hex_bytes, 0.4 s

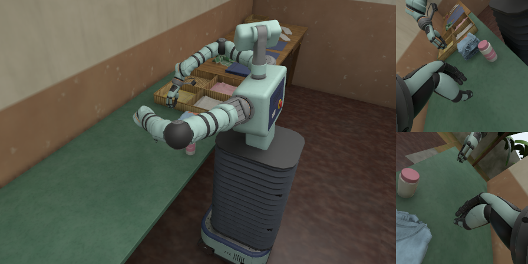R -119 818 1322, 0 100 1, -64 0 -77, 3, tips 13 32 104, 18 47 105, 3 47 106. L -171 819 1044, 0 100 0, -18 0 -98, 25, tips 13 -21 104, 17 -58 105, 4 -58 105. Base. Camera 1016, 1 60 80, 100 -2 0

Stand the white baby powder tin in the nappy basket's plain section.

8007FB7FF800800800F728008008008008008008008008008027FC7FE800800800B1B8008008008008008008008008008009367FC
